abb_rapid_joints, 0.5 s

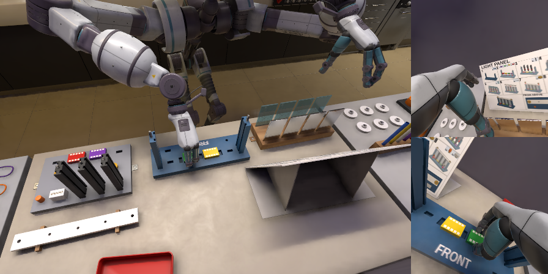R joints -4 122 33 121 64 -53 80, 723 -322 34, 3 0 -100, 98 -18 3, 31, tips 21 30 153, 30 81 154, 6 82 154. L joints 125 47 -56 111 55 -99 66, 790 200 281, 22 -8 -97, -95 -24 -20, 119, tips 21 14 152, 30 -130 154, 6 -130 154. Torso joints 280. Camera 1136 -459 669, -57 27 -78, 40 91 2
T_ROB_R: MoveAbsJ [-3.7,122.1,32.9,121.5,64.3,-53.0,79.5], vmax, fine, tool0;
T_ROB_R: g_MoveTo 30.7;
T_ROB_R: Set_thumb [21.2,30.1,153.2];
T_ROB_R: Set_index [29.6,80.6,154.4];
T_ROB_R: Set_middle [6.2,81.9,154.1];
T_ROB_L: MoveAbsJ [125.1,46.9,-55.6,110.6,55.5,-98.9,66.0], vmax, fine, tool0;
T_ROB_L: g_MoveTo 119.0;
T_ROB_L: Set_thumb [21.4,13.5,151.9];
T_ROB_L: Set_index [29.9,-129.6,153.6];
T_ROB_L: Set_middle [5.8,-130.1,154.5];
Set_torso [280.3];

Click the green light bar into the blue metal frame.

T_ROB_R: MoveAbsJ [-5.3,122.4,32.8,121.3,62.7,-52.3,80.8], vmax, fine, tool0;
T_ROB_R: g_MoveTo 16.1;
T_ROB_R: Set_thumb [24.2,58.4,145.2];
T_ROB_R: Set_index [29.1,62.4,148.5];
T_ROB_R: Set_middle [6.6,73.0,151.0];
T_ROB_L: MoveAbsJ [125.1,46.8,-55.7,110.4,55.4,-98.8,65.9], vmax, fine, tool0;
